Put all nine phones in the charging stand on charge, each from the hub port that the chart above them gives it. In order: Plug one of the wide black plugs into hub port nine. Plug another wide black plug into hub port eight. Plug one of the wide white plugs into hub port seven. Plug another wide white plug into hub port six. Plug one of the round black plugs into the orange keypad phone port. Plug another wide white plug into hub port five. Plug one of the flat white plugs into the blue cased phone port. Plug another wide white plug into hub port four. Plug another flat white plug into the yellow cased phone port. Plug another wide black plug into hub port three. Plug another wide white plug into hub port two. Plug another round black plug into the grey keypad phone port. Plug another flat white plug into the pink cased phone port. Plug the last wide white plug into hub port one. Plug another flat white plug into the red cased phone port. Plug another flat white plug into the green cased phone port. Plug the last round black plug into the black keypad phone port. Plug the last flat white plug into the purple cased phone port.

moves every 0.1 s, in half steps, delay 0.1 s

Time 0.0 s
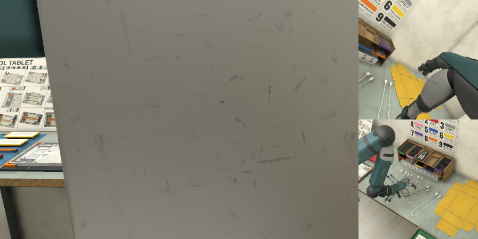C516 R563536433526588541554452569096t515488623i521606624m504606625e554421414

hold
Rm500498500
Ri498500500m500481499
Ri496500500m500456485
Ri495500500m501444462
Rm502458456
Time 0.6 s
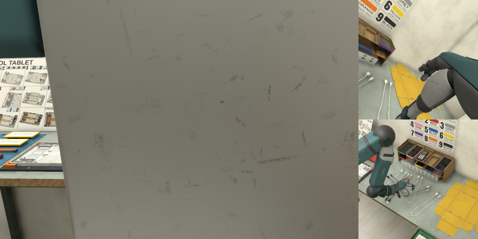C516 R563536433526588541554452569087t515488623i518605624m504574618e554421414

Ri498500500m502481468
hold
Rm501498493
Rt500501500i499499500m500500495
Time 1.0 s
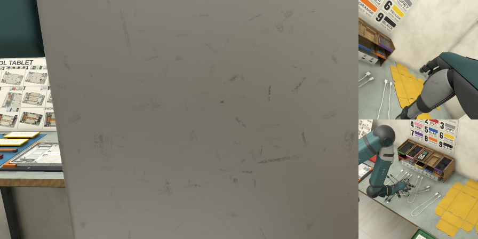C516 R563536433526588541554452569072t515488623i516605624m506544579e554421414

R499498507502500504500t500511501i499489501
R496498516503502511500t500514501
R492496529503504520500t500514499i500485496
R490492540505504527500t500511493i500487489
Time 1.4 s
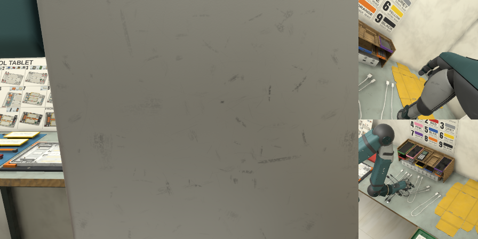C516 R563536434523588541556453568058t515497624i515596625m506544574e553419413

R486488547504506531500t500513486i501486483
R483484547504508534500t500511485i501489487
R482480549504510534500t501512488i501490493
R482478549504510534500t501512494i501490498
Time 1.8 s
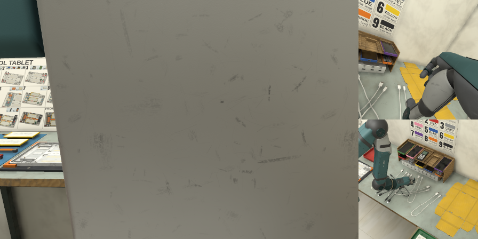C516 R559534445502590544570467563031t516515610i516577609m506544574e547411412

R479476546504510534500t501508498i501490500
R479472546502512532500t501509500i501495500
R477470542501512531500t501504500i500499500
R477468539499512530500t500501499i501495498m500500499
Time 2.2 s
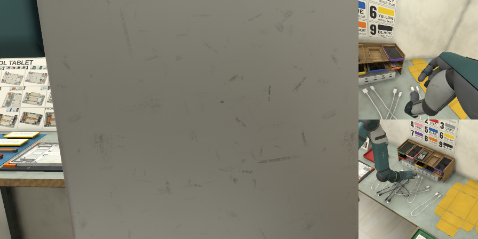C516 R554528455484587547581484556015t517526607i517567608m506544574e540402409

R478472532498510526500t500500499i500498500m500499500
R484480523499508518500t500501500i500498500m500500501
R489488514500506511500t500503499i500497499m500501500
Rt501510497i502490496m500500497
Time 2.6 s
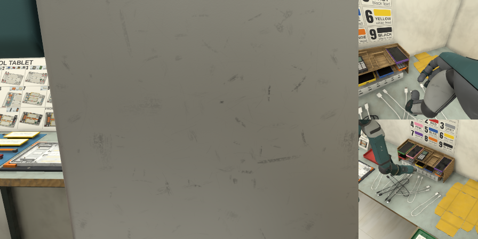C516 R549523461473583548587499550012t517527606i518565608m506543574e534395405

R499498501t500502499i500497499m500500499
Rt500499501i499503501m500500501
hold
R500500500500500500500
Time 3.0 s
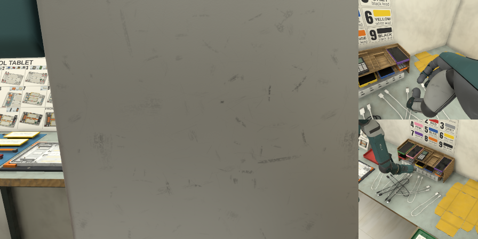C516 R549522462472583549587500549006t517531605i518561606m506543573e533394404

Ri500502501
Re497500494
hold
Re494502486
R500498500e492502482
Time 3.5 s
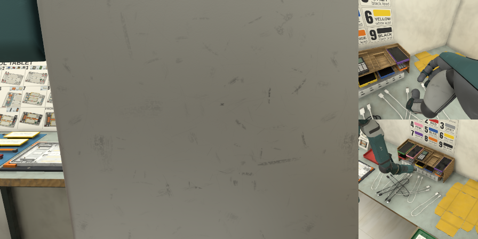C516 R549523462472583549587500549010t517529606i518565608m506544574e533395404

Re491504480
Re491504480
Re489506476
Re489506473
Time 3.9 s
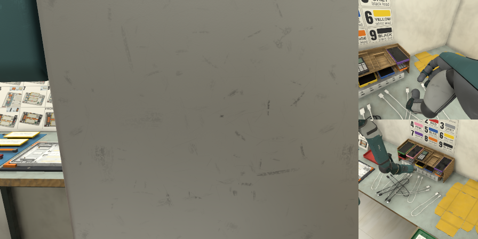C516 R549522462472583549587500549010t517529606i518565608m506544574e531395400

Re488508472
Re488510469
Re485512467
Re485514464
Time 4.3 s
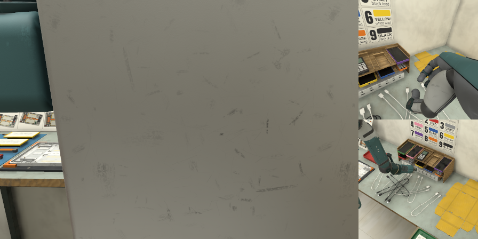C516 R549522462472583549587500549010t517529606i518565608m506544574e528397394

Re483516462
Re483518459
Re482520458
Re482522458
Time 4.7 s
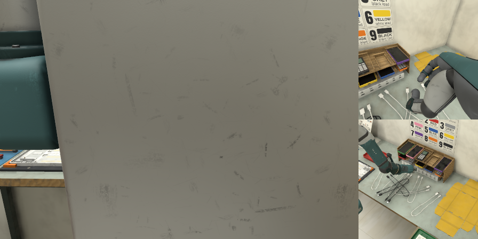C516 R549522462472583549587500549010t517529606i518565608m506544574e525401386

Re482524458
Re482526458
Re482528458
Re483528459
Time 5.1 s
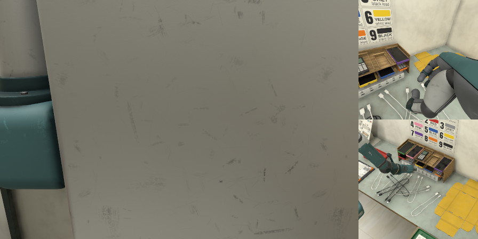C516 R549522462472583549587500549010t517529606i518565608m506544574e521406377

Re483530462
Re483530462
Re485532464
Re486534465
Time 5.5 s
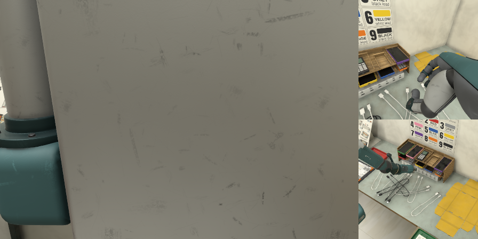C516 R549522462472583549587500549010t517529606i518565608m506544574e517413368

Re485534467
Re486536468
Re486536468
Re488538469
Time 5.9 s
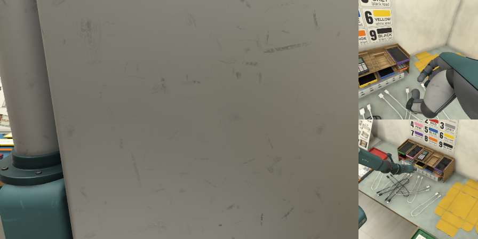C516 R549522462472583549587500549010t517529606i518565608m506544574e514420361

Re486538471
Re488540472
Re489540473
Re489538476
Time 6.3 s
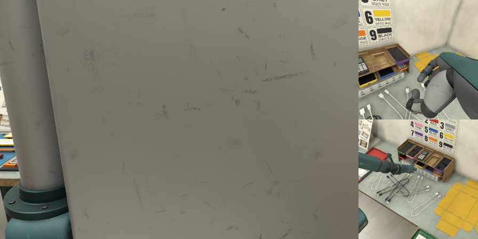C516 R549522462472583549587500549010t517529606i518565608m506544574e511428355

Re491534480
Re494528486
Re495524487
R500502500e495520490
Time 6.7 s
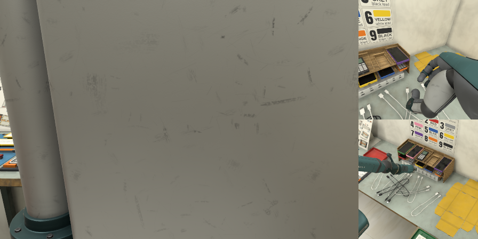C516 R549522462472583549587500549010t517529606i518565608m506544574e509436350

Re497518492
hold
Re498512496
R500502500
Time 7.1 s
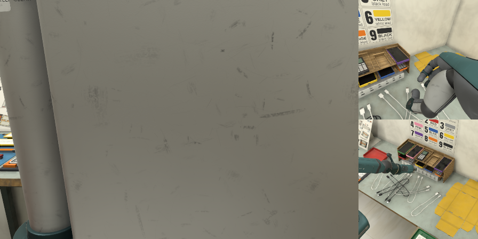C516 R549522462472583549587500549010t517529606i518565608m506544574e508439348

hold
hold
hold
hold
hold
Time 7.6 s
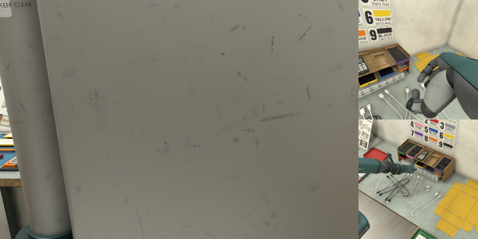C516 R549522462472583549587500549010t517529606i518565608m506544574e508440348

B500500504
B500500511
B500500521
R499500501 B500500530
B500500539
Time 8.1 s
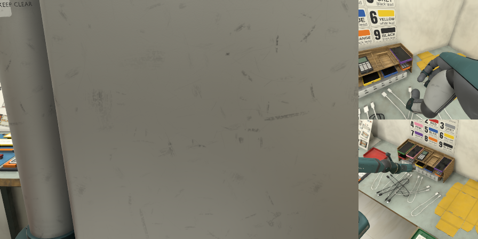C516 R545522463471583548585500552010t517529606i518565608m506544574e508440348

B500500547
B500500554
R499500499 B500500560
B500500566
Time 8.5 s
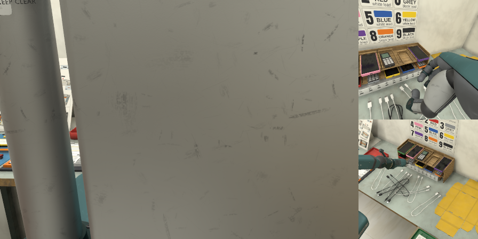C516 R527522467465583543577500563010t517529606i518565608m506544574e506440348

B500500571
B500500575
R499500501 B500500578
B500500581
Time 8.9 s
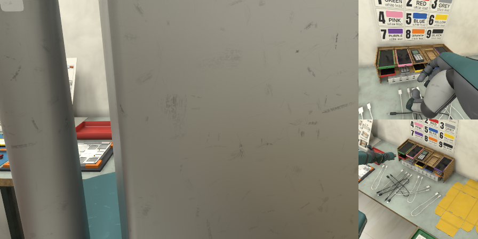C516 R499522468456583535562500578010t517529606i518565608m506544574e504440347

B500500582
B500500582
B500500582
B500500580
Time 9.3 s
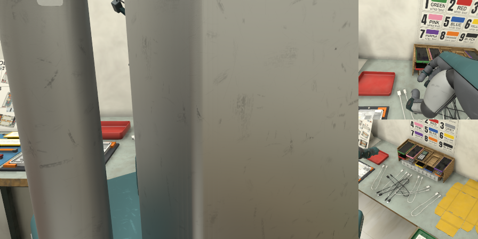C516 R467522462449583523541500591010t517529606i518565608m506544574e501440345

B500500577
B500500573
B500500569
B500500564
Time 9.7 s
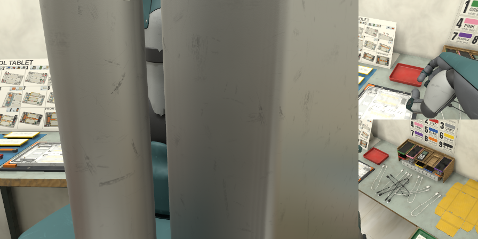C516 R439522448445583511519500598010t517529606i518565608m506544574e499440343

B500500557
R500500500 B500500550
B500500541
B500500534
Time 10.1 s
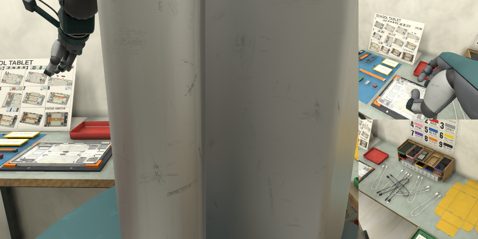C516 R420522434444583501502500600010t517529606i518565608m506544574e498440342

R501500501 B500500525
B500500517
R501500501
B504500501
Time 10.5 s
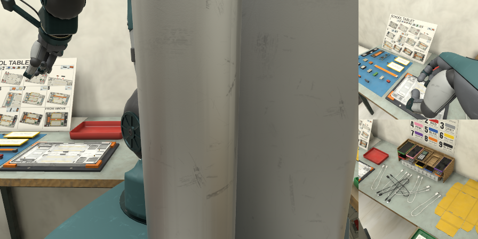C516 R412522427444583496494500600010t517529606i518565608m506544574e497440341

B511500499
B520500500
B530500500
B538500500
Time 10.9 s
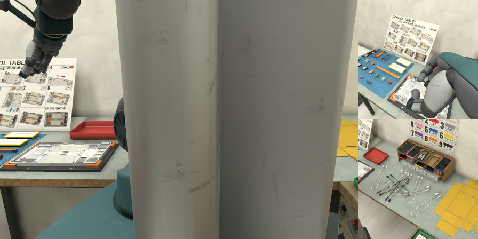C516 R408522429444583496493500600010t517529606i518565608m506544574e493440343

B546500500
B553500500
B558500499
B563500499
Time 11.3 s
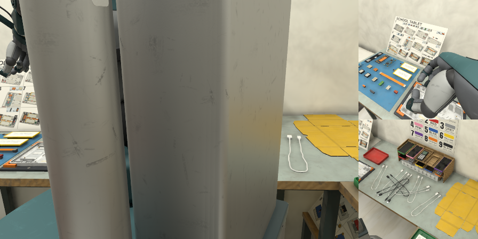C516 R392522438444583496493500600010t517529606i518565608m506544574e476440352

B567500500
B569500500
B569500500
B569500500
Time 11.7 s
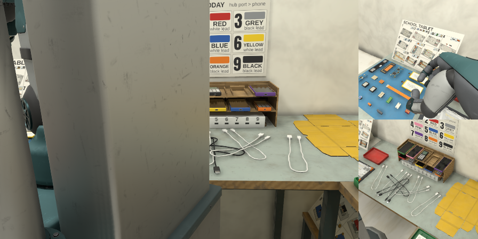C516 R367522452444583496493500600010t517529606i518565608m506544574e452440366

B568500500
B565500500
B560500500
B554500500
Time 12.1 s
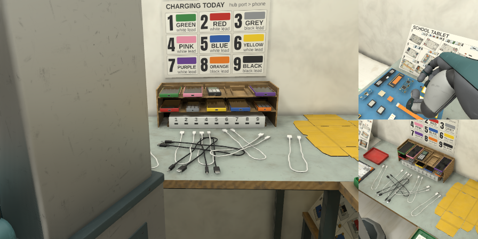C516 R341523467444583496493500600010t517529606i518565608m506544574e426440380

B548500500
B540500500
B532500500
B524500500
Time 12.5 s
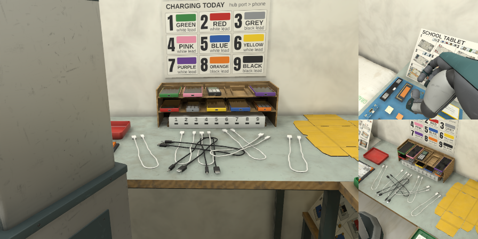C516 R322523477444583496493500600010t517529606i518565608m506544574e407440390

B515500500
B506500499
B500500494
B499500485
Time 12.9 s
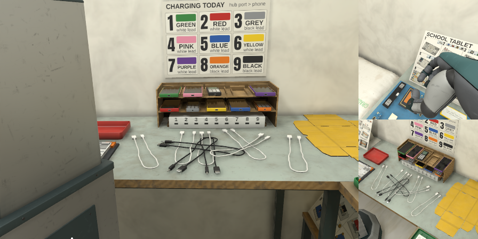C516 R316523481444583496494500600010t517529606i518565608m506544574e401440394

B500500474
R499502501 B500500463
B500500454
R503500500 B500500446
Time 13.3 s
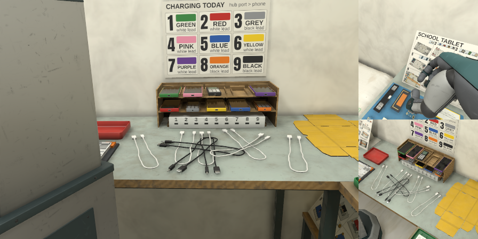C516 R323523487444583500501500600010t517529606i518565608m506544574e402440395

R501500501 B500500438
B500500431
B500500427
B500500423
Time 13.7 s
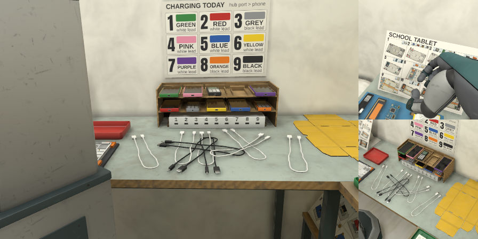C516 R343523502445583511519500598010t517529606i518565608m506544574e403440396

R501500501 B500500421
B500500420
B500500420
B500500421
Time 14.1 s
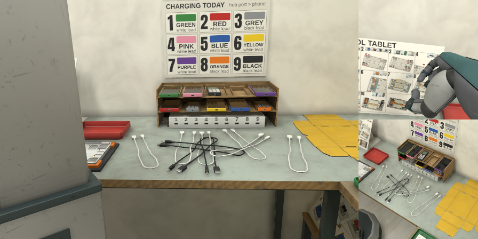C516 R371523515449583523541500591010t517529606i518565608m506544574e405440399

B500500425
B500500430
B500500435
R500500500 B500500442
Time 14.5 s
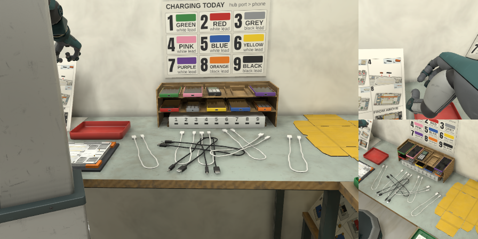C516 R401523521456583534561500579010t517529606i518565608m506544574e407440400

B500500450
B500500459
R500500500 B500500468
B500500479
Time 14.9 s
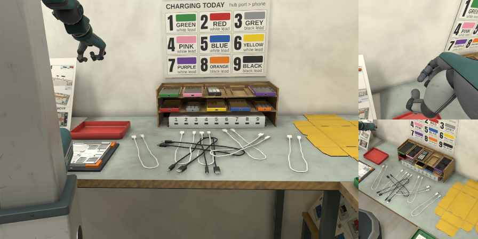C516 R422523521462583541573500569010t517529606i518565608m506544574e409440401

R499500499 B500500489
hold
hold
hold
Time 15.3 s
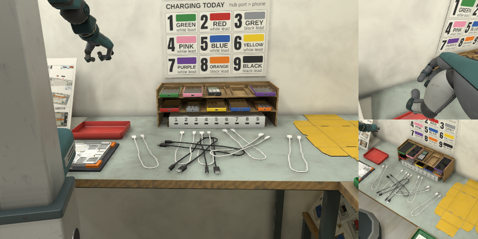C516 R427523521463583542575500566010t517529606i518565608m506544574e410440401

R524502495501508501500 B500500500
R551504490503516503500
R575508485504522504500
R591514482506526503500
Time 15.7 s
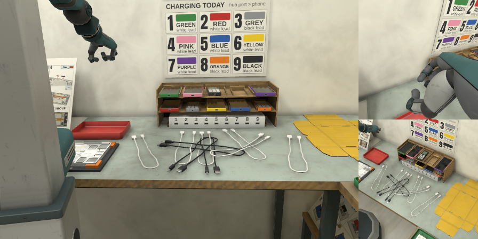C516 R432523520465582545579500561010t517529606i518565608m506544574e410440401

R600520479504528501500
R605524476504528501500
R608528475504528501500
R607534474501528501500
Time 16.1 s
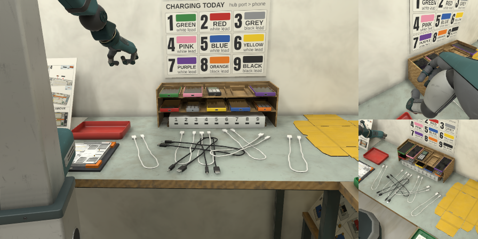C516 R452527516473579554589500545010t517529606i518565608m506544574e411440404

R605536476501526501500
R604538474501524499500
R601540474501522499500
R598542472501522499500
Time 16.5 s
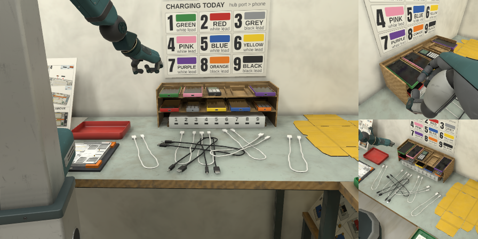C516 R473534511482578560596501527010t517529606i518565608m506544574e416441412

R595546472501522499500
R595548472501520499500
R594548473501518499500
R593546472500518500500
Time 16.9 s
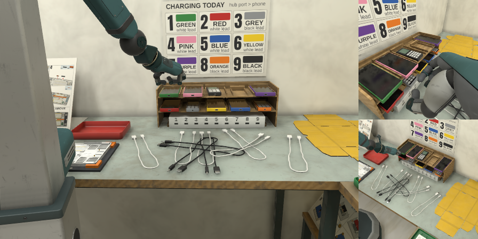C516 R493544506492578562599501513010t517529606i518565608m506544574e426444421

R590546472500516500500
R588544473500516497500
R588544473500514497500
R587544472500514500500
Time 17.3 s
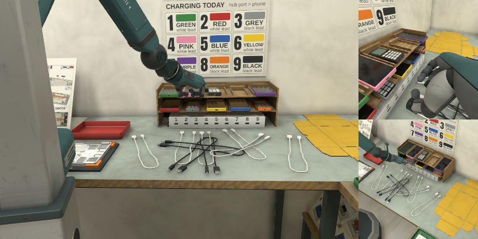C516 R512554501499578563600500500010t517529606i518565608m506544574e439449428

R587544472500514500500
R587542475500514500500
R586540476501512499500
R584540475500512497500
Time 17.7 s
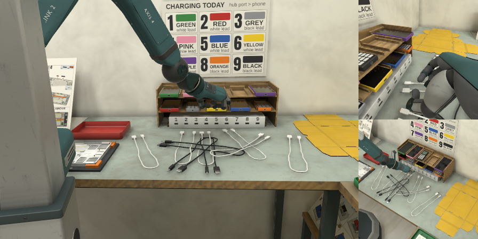C516 R530563496506578562600501490010t517529606i518565608m506544574e452456432

R583542473499512499500
R583542473500512500500
R580540476501510499500
R576538478501510499500
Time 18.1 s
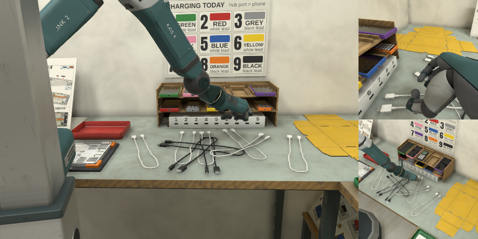C516 R548572491511578562598501482010t517529606i518565608m506544574e463466433

R563532480500508500500
R546524483499506499500
R525512488
hold
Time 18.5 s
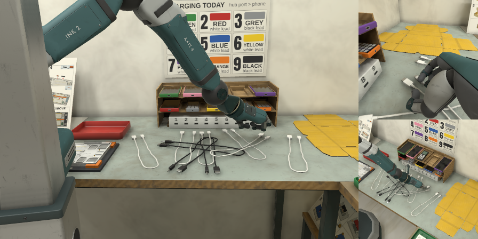C516 R560578488514578561597501477010t517529606i518565608m506544574e472475434

hold
R501500499
R506502500
R517508502503504500500
